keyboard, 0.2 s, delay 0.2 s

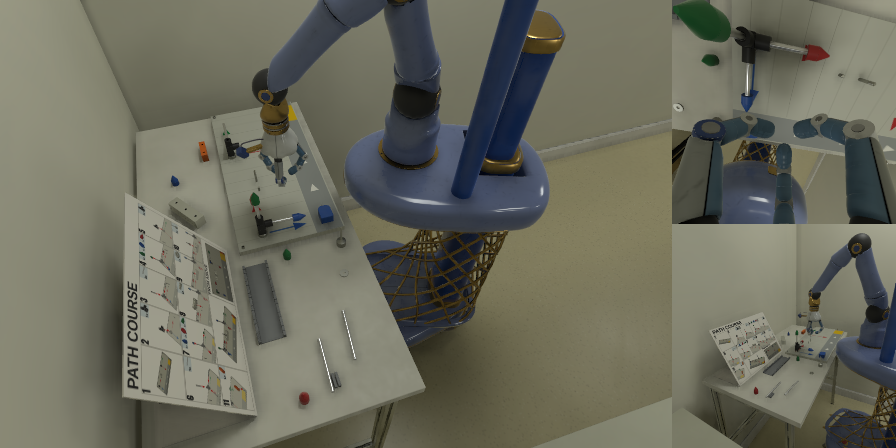R -137 733 773, 2 100 -1, 2 1 100, 24, tips 0 -20 133, 17 10 133, -17 10 133. Base. Camera 868, -1 77 64, 100 1 0

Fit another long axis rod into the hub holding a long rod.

> d24 f3 s49 q16
